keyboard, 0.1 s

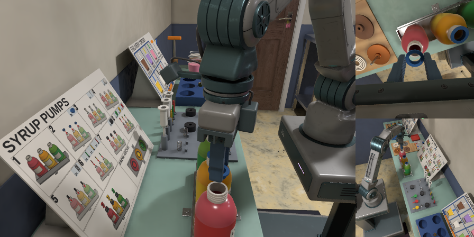R 66 253 332, 0 100 0, 36 0 93, 33. Camera 1265, 0 45 89, 100 0 0

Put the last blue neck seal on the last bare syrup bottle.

> f6 x3
